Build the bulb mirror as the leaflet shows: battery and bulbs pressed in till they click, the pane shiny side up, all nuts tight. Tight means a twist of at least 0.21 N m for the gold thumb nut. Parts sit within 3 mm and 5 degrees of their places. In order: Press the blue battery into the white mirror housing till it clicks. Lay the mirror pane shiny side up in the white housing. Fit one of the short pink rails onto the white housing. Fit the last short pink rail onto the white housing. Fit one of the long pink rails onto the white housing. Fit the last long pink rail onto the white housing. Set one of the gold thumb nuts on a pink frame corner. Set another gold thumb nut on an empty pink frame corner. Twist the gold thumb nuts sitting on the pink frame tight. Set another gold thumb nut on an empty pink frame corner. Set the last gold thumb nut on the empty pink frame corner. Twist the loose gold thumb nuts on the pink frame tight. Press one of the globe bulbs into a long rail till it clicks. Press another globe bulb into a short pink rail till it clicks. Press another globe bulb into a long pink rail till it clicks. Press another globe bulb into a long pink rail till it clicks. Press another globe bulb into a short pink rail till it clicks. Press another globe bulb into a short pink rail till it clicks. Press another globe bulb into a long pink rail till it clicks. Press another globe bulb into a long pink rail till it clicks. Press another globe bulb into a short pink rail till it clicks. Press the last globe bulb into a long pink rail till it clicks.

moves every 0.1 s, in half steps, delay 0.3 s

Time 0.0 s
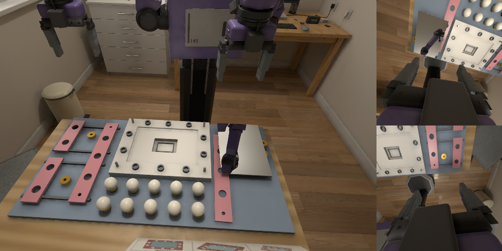C544 R421567394498600500400498494094e468493461 L535567365499600497400499493094e573508441

hold
R500494500 L500494500
R500480500e500482500 L500480500e500482500
R500462500e500464500 L500462500e500464500
R500444500e499448502 L500444500e500448500
R499434502e499442502 L499434502e500442500
R501434502e499442502 L499434502e500442500
R500444500e500442500 L500444500e500442500
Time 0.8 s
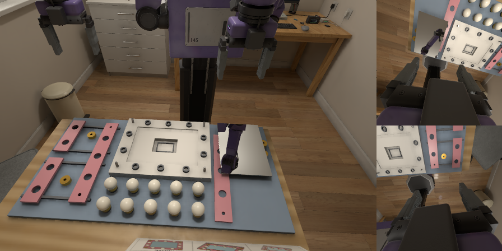C544 R421564394498600500400498494094e468489461 L535563365499600497400499493094e573504441

R500462500e501452496 L500462500e500450500
hold
hold
hold
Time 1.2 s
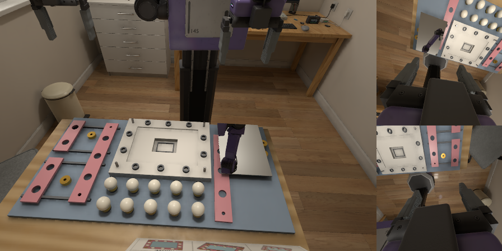C544 R421554394498600500400498494094e468479461 L535553365499600497400499493094e573495441

hold
hold
B505500497
B517500491
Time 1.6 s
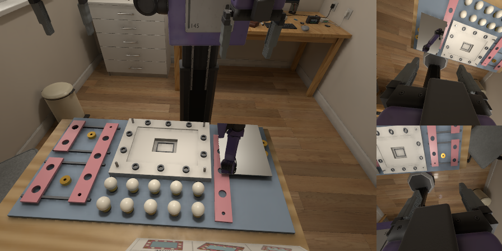C544 R420552394498600500400498494094e468478461 L535552365499600497400499493094e573493441

B530500483
B534499481
L500508485 B525500485
hold
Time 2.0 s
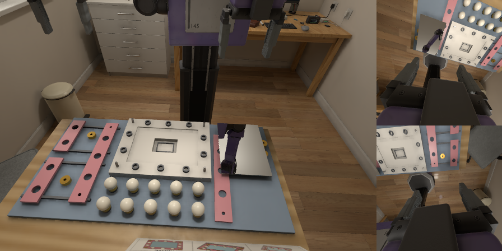C544 R419551392498600499400498496094e467478456 L533551361499600496400499495094e572493434

hold
R505490525
hold
hold
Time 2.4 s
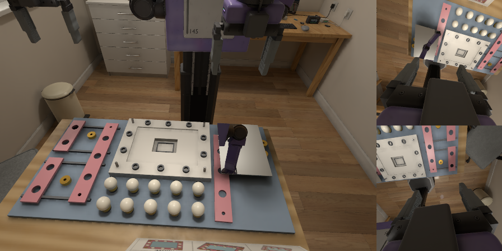C544 R416553385498600501400498499094e467478451 L529553350500600498400499498094e570493426

hold
hold
hold
hold
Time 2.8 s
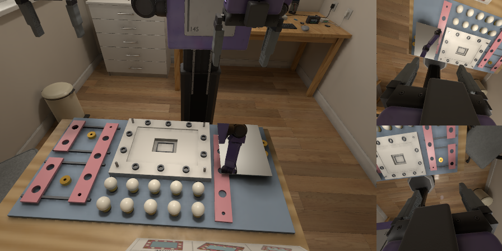C544 R416552387498600500400498499094e467478451 L530552353499600497400499498094e570493426

hold
L500500500
hold
hold
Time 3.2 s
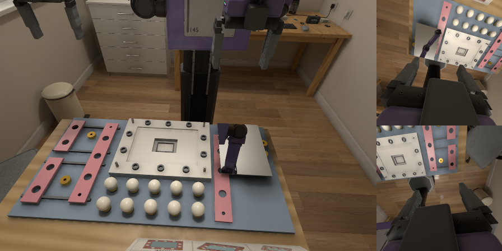C544 R416552388498600500400498499094e467478451 L530552353499600497400499498094e570493426

L502524513500500515460
L506548529499500531460
L509584545499500552460
L511606552499500566460
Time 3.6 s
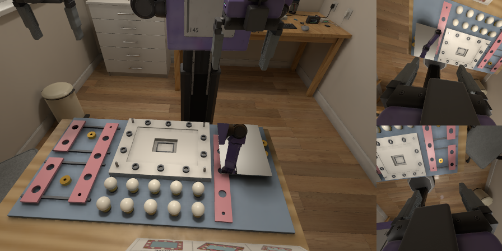C544 R416553387498600500400498499094e467478451 L529553353498600497400498498080e571493427

L514618557499500577500
L515622559498498581500
L515618561498498581500
L515614561498498581500
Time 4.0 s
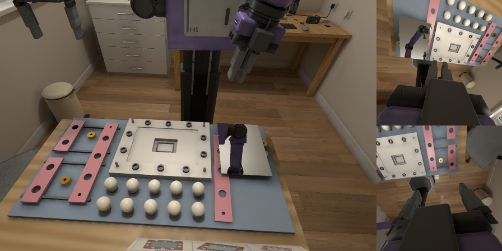C544 R416552387498600500400498499094e467478451 L531568360467594496406467498014e589490429

L515612561498500581500
L517610560498498581500
L522608559498496581500
L527606561498490577500
